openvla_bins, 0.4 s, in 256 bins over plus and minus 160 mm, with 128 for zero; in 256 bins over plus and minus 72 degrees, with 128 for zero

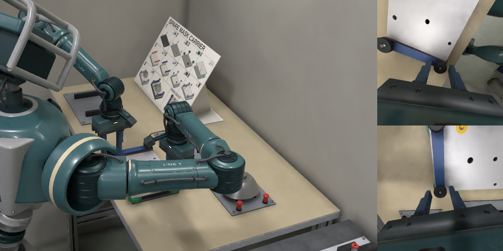R -40 145 1613, -6 86 50, -59 -44 68, 43. L -241 72 1715, -7 86 51, -80 26 -54, 43. Base. Camera 1002, 6 -86 -50

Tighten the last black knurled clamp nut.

128 129 129 126 151 141 7 128 129 129 126 156 144 7 128 128 128
